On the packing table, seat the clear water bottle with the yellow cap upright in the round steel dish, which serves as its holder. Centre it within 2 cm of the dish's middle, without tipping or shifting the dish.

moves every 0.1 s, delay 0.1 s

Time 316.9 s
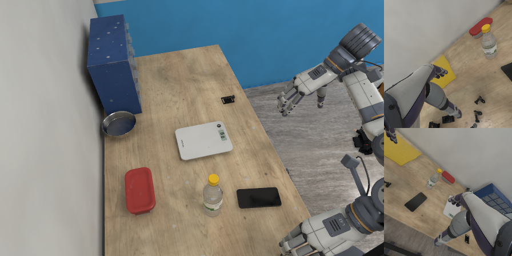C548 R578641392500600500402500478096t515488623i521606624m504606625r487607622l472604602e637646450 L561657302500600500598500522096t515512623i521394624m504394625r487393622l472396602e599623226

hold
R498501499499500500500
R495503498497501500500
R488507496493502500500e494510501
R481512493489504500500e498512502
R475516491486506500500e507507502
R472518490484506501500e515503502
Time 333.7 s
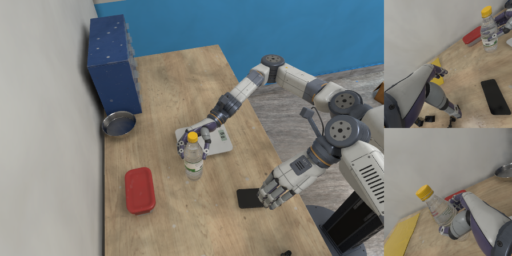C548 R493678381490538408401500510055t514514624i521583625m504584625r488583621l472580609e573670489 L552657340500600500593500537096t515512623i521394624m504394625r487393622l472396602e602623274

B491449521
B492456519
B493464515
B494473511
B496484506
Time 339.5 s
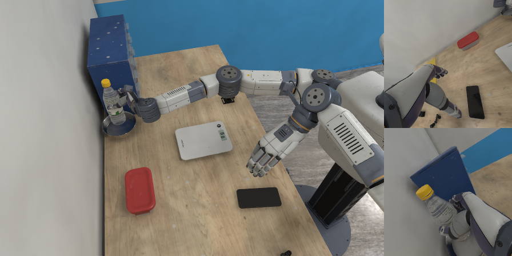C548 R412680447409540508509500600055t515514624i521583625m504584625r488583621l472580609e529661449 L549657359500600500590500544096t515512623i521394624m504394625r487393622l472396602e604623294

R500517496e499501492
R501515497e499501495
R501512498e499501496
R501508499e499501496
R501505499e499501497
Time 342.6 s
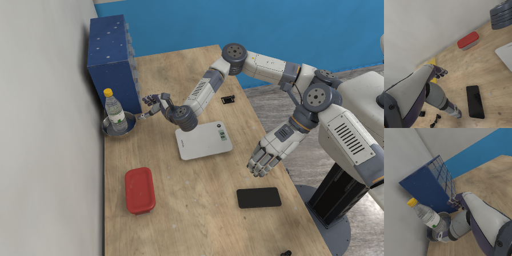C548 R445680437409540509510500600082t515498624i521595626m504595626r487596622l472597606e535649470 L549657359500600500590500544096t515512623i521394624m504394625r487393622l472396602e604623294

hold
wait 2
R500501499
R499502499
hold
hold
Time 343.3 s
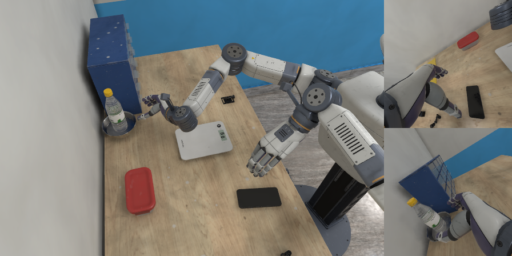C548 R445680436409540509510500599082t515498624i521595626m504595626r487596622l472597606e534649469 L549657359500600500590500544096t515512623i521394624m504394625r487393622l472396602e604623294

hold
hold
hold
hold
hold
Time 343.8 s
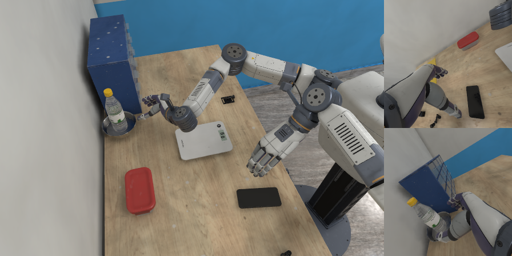C548 R445680436409540509510500600082t515498624i521595626m504595626r487596622l472597606e534649469 L549657359500600500590500544096t515512623i521394624m504394625r487393622l472396602e604623294

hold
hold
hold
hold
hold
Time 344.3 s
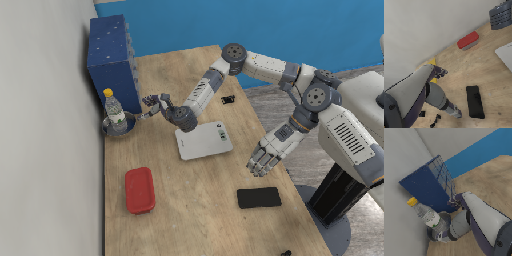C548 R445680436409540509510500599082t515498624i521595626m504595626r487596622l472597606e534649469 L549657359500600500590500544096t515512623i521394624m504394625r487393622l472396602e604623294

done
